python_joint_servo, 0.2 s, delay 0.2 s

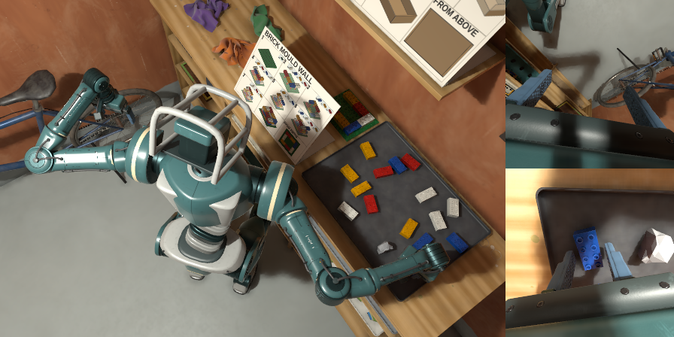R joints 80 143 -86 90 98 -88 -28, -17 -682 36, 1 0 -100, 42 91 0, 46. L joints 90 115 -62 135 110 -109 23, 200 424 117, 0 0 -100, 0 100 0, 110. Torso joints 255. Base. Camera -392 -274 1320, 40 13 -91, 29 -96 0
right.servo_j([1.404, 2.502, -1.502, 1.571, 1.710, -1.534, -0.489])
right.gripper.move(0.046)
left.servo_j([1.567, 2.011, -1.081, 2.354, 1.928, -1.903, 0.403])
left.gripper.move(0.110)
torso.move(0.255)
base.move(0.000, 0.000, 0.000)

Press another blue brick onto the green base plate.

right.servo_j([1.420, 2.501, -1.533, 1.576, 1.695, -1.509, -0.491])
